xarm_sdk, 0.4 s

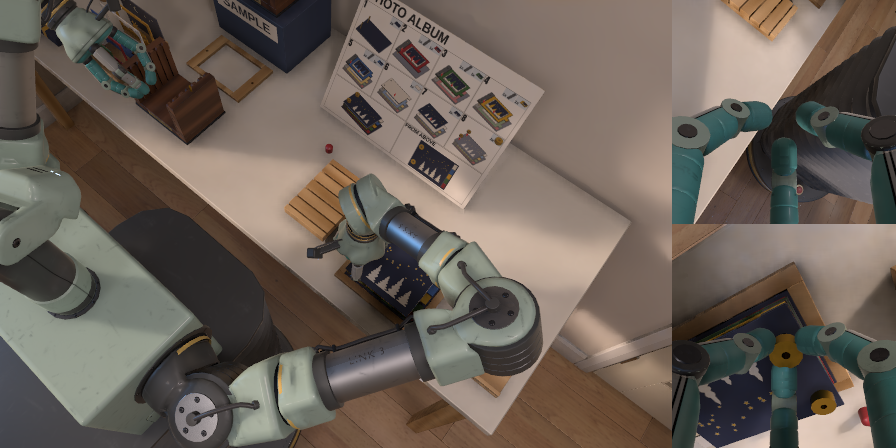R 398 -178 869, 0 0 -100, 84 54 0, 15, tips 0 -15 146, 15 8 146, -13 8 146. L 329 278 1080, 17 -73 -67, -38 -67 63, 19, tips 0 18 147, 15 -9 147, -15 -9 147. Base. Camera 84 -362 1802, 33 26 -91, 65 -76 2
right.set_servo_cartesian([397.6, -178.5, 868.9, -179.9, 0.1, 122.4])
right.set_gripper_position(93)
right.move_thumb(0.0, -15.0, 146.0)
right.move_index(14.9, 8.1, 146.2)
right.move_middle(-13.2, 7.8, 146.0)
left.set_servo_cartesian([328.6, 278.0, 1080.2, 136.5, -23.2, -9.3])
left.set_gripper_position(116)
left.move_thumb(0.0, 17.7, 146.8)
left.move_index(15.4, -8.8, 146.6)
left.move_middle(-15.3, -8.7, 146.7)
base.move(0.0, 0.0, 0.0)

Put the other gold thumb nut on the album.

right.set_servo_cartesian([397.4, -178.9, 865.4, -179.9, 0.1, 122.4])
right.set_gripper_position(3)
right.move_thumb(1.0, -5.8, 141.9)
right.move_index(0.4, 0.2, 138.2)
right.move_middle(-1.2, 2.5, 139.9)
left.set_gripper_position(118)
left.move_thumb(0.0, 17.8, 146.9)
left.move_index(15.6, -9.0, 146.8)
left.move_middle(-15.6, -9.0, 146.8)
base.move(0.0, 0.2, 0.0)
